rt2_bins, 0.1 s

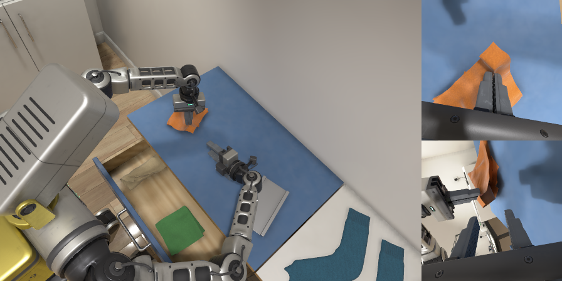R 548 -83 879, 13 94 -31, -4 -31 -95, 39. L 579 62 873, -10 -14 -98, -81 59 0, 2. Base. Camera 96 -360 1789, 45 28 -85, 67 -73 11

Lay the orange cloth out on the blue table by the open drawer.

0 128 131 127 130 128 123 164 128 128 128 128 128 128 255 128 128 128
